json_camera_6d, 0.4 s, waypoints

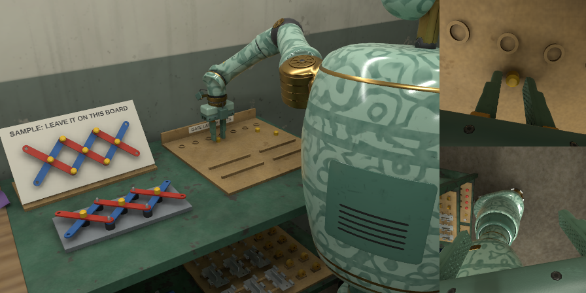R 713 -135 940, 3 91 42, 82 22 -53, 110. L -5 -37 1484, 3 91 42, 84 -25 49, 27. Base. Camera 628, -3 -91 -42
{"right": {"position": [0.713, -0.135, 0.940], "rotation": [0.569, -0.362, 0.738, 0.822, 0.222, -0.525], "gripper": 0.110}, "left": {"position": [-0.005, -0.037, 1.484], "rotation": [-0.550, -0.339, 0.764, 0.835, -0.252, 0.489], "gripper": 0.027}, "base": [0.000, 0.000, 0.000]}

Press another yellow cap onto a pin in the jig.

{"right": {"position": [0.712, -0.135, 0.940], "rotation": [0.570, -0.362, 0.738, 0.822, 0.221, -0.525], "gripper": 0.110}, "left": {"position": [-0.005, -0.031, 1.487], "rotation": [-0.549, -0.341, 0.763, 0.835, -0.254, 0.488], "gripper": 0.027}, "base": [0.000, 0.000, 0.000]}
